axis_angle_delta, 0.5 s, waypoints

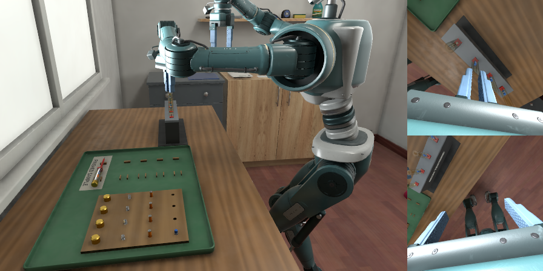R 417 -2 331, 0 0 -100, 0 -100 0, 110. L 522 199 187, 0 0 -100, 97 -26 0, 14. Base. Camera -187 1048 442, 51 -77 -38, -84 -55 0

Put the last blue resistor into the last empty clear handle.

right position: 0.0 0.0 0.0
left position: -3.8 4.6 2.2; rotation: -0.24 -0.93 0.27 0.1; gripper: 2.0
base: 0.0 0.0 0.0
